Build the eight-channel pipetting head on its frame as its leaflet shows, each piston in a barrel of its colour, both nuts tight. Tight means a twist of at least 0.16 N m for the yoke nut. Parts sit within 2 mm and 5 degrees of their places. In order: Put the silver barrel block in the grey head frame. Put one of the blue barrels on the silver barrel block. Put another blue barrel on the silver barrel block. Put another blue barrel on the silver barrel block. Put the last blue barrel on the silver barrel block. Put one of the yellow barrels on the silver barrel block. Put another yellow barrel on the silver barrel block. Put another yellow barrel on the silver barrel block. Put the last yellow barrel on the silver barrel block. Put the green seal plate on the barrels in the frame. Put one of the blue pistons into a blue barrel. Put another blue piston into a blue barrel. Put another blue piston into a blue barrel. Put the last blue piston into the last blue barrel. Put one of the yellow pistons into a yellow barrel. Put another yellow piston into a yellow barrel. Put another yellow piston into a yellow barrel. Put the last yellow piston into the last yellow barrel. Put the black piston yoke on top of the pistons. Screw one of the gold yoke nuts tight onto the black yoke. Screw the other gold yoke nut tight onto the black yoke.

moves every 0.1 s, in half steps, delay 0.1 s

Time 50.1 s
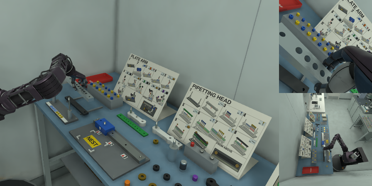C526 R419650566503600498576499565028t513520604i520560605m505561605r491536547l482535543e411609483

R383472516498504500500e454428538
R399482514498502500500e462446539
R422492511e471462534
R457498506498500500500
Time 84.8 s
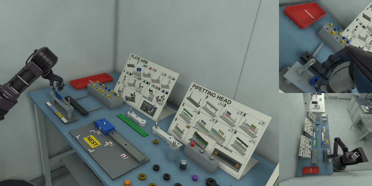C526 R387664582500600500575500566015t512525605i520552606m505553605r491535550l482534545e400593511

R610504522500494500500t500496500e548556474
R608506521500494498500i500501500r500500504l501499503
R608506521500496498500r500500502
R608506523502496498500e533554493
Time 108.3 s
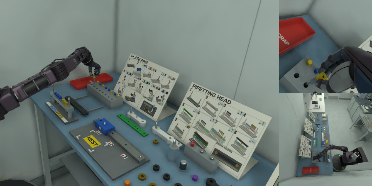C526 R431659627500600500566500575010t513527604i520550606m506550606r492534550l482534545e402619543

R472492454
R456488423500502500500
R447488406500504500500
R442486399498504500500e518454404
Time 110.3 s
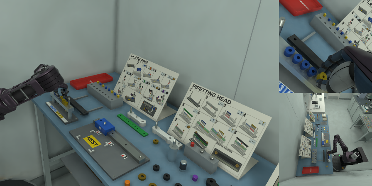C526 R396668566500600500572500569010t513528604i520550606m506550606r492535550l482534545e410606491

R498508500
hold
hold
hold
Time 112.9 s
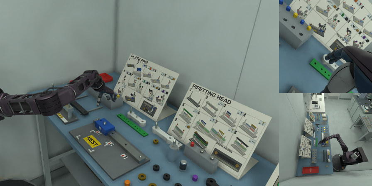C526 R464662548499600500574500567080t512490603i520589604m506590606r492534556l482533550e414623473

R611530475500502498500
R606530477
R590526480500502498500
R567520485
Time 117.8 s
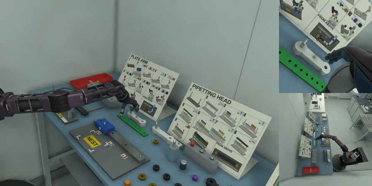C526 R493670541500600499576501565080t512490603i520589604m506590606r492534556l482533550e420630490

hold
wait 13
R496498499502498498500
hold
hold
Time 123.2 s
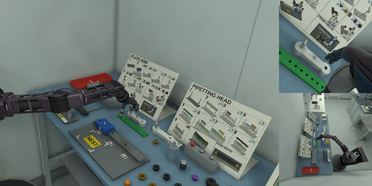C526 R493670541500600500576500565080t512490603i520589604m506590606r492534556l482533550e420630489

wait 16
R496500499
R496500499498500498500
hold
hold
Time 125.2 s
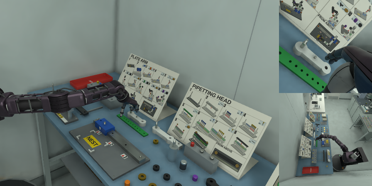C526 R493671541500600500576500565080t512490603i520589604m506590606r492534556l482533550e420630489

R498498500
hold
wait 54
R496510499
R496522499500498500500
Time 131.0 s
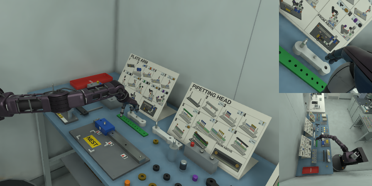C526 R493671541500600499576500565080t512490603i520589604m506590606r492534556l482533550e420630489

R498530500
R498532500
R498532500
R498530500
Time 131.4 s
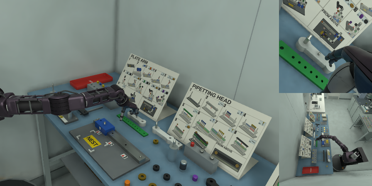C526 R493677541500600499575500566080t512490603i520589604m506590606r492534556l482533550e420633489

R496532499e500508498
R496532501
R496530501
R498530502
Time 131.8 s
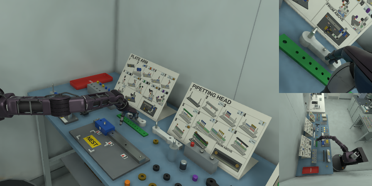C526 R493684541500600499575500566080t512490603i520589604m506590606r492534556l482533550e420635488

R498530500
R498528500
R496516499
hold
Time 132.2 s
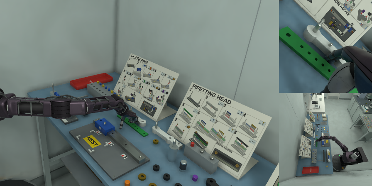C526 R493690541500600500575500566080t512490603i520589604m506590605r492534556l482533550e421638489

R496502499
Rm500499500
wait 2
R498500500
Rt500511501i500491501m500492500
Rt500516501i500484501m500487500
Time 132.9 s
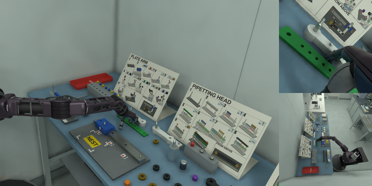C526 R493690541501600500575500566080t512490603i520589604m506590605r492534556l482533550e421638488

R498498500t500515501
Rt500512500i500503500m500487500
Rt500506500m500487500
Rt500507500m500488500
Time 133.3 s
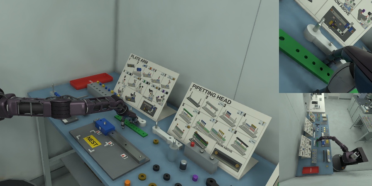C526 R493690541500600500575500566058t512507605i520579606m505576605r492534556l482533550e421638488

Ri499492500m500500501r500500499l500500499
Rt501505500m500504500r500500498l500500498
Ri500491500m500505500
Rt501503500i500496500m500502500r500500497l500500498
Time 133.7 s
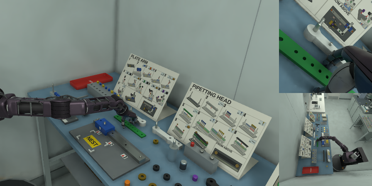C526 R493690541500600499575500566049t512513605i519575606m505573605r492534554l482533549e421638489

Rt500503500i500497500m500499500
Rt500503500l500501498
Rt500503500i500498500m500498500r500500498
Rt500503500i500498500m500498500
Rt500503499m500498500
R498502502i500498500m500498500
Ri500498500m500498500
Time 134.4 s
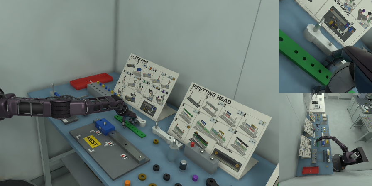C526 R493690541500600499575500566042t513517604i520571605m505571605r492534551l482534546e421638489

Rt500501500i500498500m500498500
R496502499i500498500
Ri500498500
Rm500499500
Rt500502500
R498500500i500497500m500499500
hold
Rt500502500m500498500
R496498499t500502500i500497500
hold
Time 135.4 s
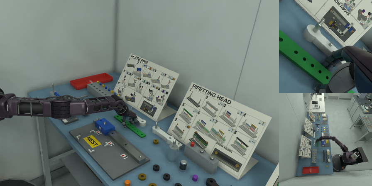C526 R493690541500600500575500566035t513520604i520569605m505568605r492534551l482534546e421638489

Rm500498500
Rt500502500i500498500
Ri500498500m500498500
Ri500497500
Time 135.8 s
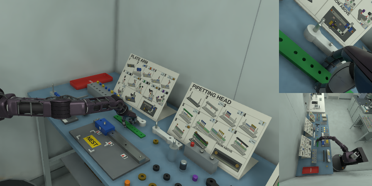C526 R493690541500600500575500566031t513522604i520566605m505566605r492534551l482534546e421638488

Rt500502500m500498500
hold
Rt500507498i500496499m500496499
Rt501509498i500494499m500495499r499501498l500501498
R498492500
R498478500t501509498i500494500m500494499
R498464502t501510498r500501498l500501498
R496454501i499494499
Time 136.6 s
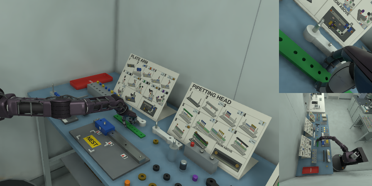C526 R493688541500600499575500566028t513523604i520564605m506564605r491535549l482535544e421637488

R496462499t501511497
hold
hold
hold
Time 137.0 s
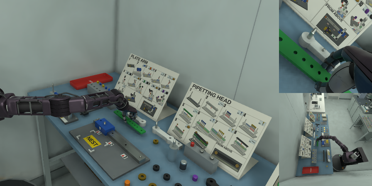C526 R493682541500600499575500566028t513523604i520564605m506564605r492536547l482535543e420635488

R475482507
R450466513e489472462
R425448518e485462451
R408442521e483470449
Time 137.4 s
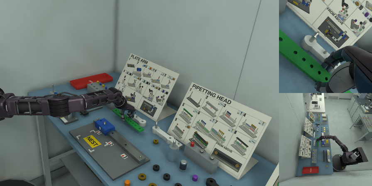C526 R489679542500600499575500566028t513523604i520564605m506564605r492536547l482535543e419632485

R400442524500500502500e484484453
R395446526
R393454527498500502500
R389462529
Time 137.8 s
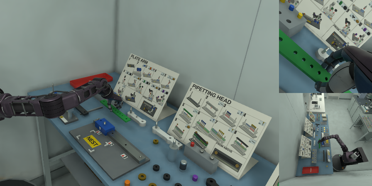C526 R470668547500600500576500566027t513523604i520564605m506564605r492536547l482535543e416628475

R387466528
R385468528498500502500e492476497
R387470528e491466505
R387470530i500495500m500495499e492460515
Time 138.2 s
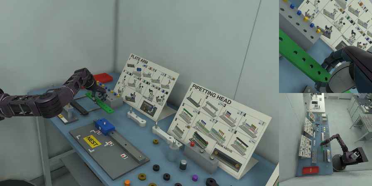C526 R448661553501600499576501565024t513526604i519562605m506562605r492536547l482535543e414624472

R387472530t500503500i500497500m500497500r500501499e491460521
R387470530498500502500t499494503i501499501m500498501r500498508l501497507e488450529
R387470528t498494503i501497500m500497501e481436536
R385470530t499497502i501497501m500497501e472422540
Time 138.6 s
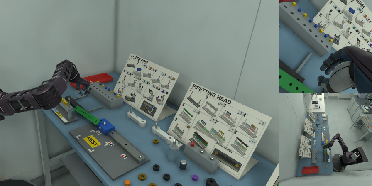C526 R426656559501600498576501565011t514533602i519557605m505557604r492536548l482535544e412616476

R385474530497500504500t499501501i500496500m500496500e469424546
R389478529t500503500i500496500m500495500e459422551
R406492523498500502500t500504500i500495500m500495500e463438545
R431508518t500504500i500495500m500496500e474460539
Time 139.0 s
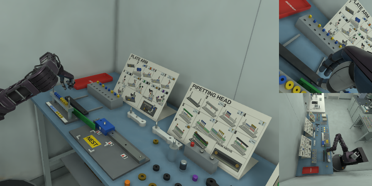C526 R403650564500600497576502565010t513530604i520553605m505553605r492534555l482532550e406600485

R462510511i500495500m500495500
Rt500504500i500495500m500495500
Ri500495500m500495500
Ri500495500m500495500
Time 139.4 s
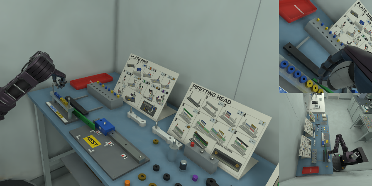C526 R394652567500600496576503565000t513534604i520547605m505547605r492534555l482532550e402594491

R498500502t500502499i499498499m500499499
Rt500508497i499496498m500497498r500500499l500501499
Rt501513495i498495497m499495497r500500497l500500498
R498502502i499494498m499494498l501500498
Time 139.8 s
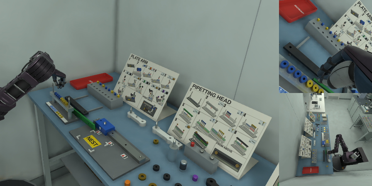C526 R394652567499600496576503565000t513536604i520544605m506544605r492534555l482533550e402595491

Rl501500498
Rr500500498l501500498
Ri498495498r500500498l500500498
Rr500500498l500500498
Rr500500498l500500498
